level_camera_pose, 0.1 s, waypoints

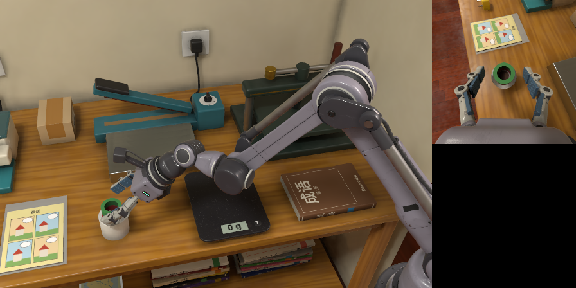R -209 768 652, -72 69 4, 6 0 100, 79. Camera 861, 1 67 74, 100 -2 0
R448692413428569504506500600079

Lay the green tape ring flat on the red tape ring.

R448692413428569504506501600082
